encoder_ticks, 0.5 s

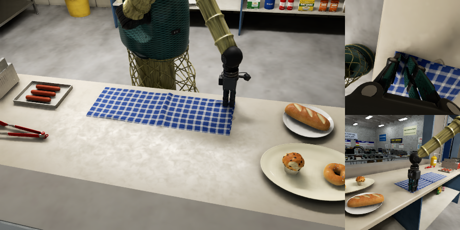R joints 137 -14 -2 88 15 -48 134, 829 -99 21, 1 0 -100, 70 -71 1, 20. Torso joints 548. Camera 1691 -840 940, -67 35 -66, 51 86 -6
3607,1889,2030,3054,2217,1498,3571,20,548

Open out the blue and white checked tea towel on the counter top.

3595,1898,2023,3039,2214,1492,3565,4,548
